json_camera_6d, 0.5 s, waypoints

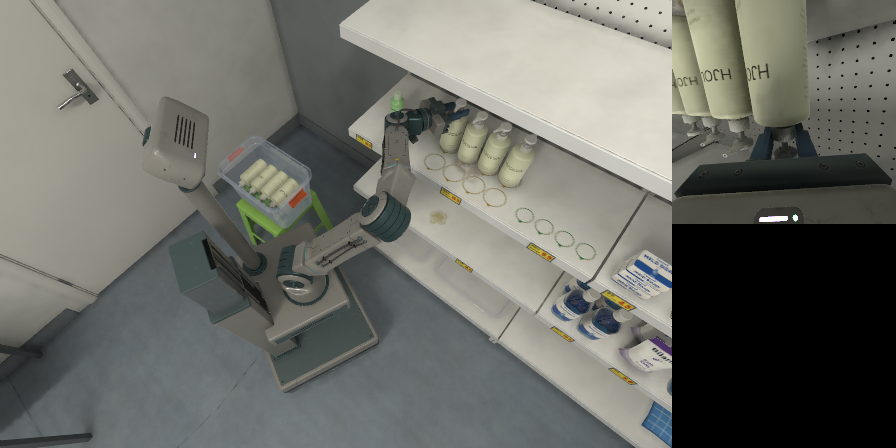R 387 -355 1086, 93 -30 19, -36 -81 46, 28. Base. Camera 1890, -9 -46 -88
{"arm": {"position": [0.387, -0.355, 1.086], "rotation": [-0.014, 0.499, 0.866, -0.357, -0.812, 0.462], "gripper": 0.028}, "base": [0.000, 0.000, 0.000]}

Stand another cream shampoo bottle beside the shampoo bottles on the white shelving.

{"arm": {"position": [0.386, -0.354, 1.085], "rotation": [-0.011, 0.495, 0.869, -0.327, -0.823, 0.465], "gripper": 0.018}, "base": [0.001, 0.000, 0.001]}
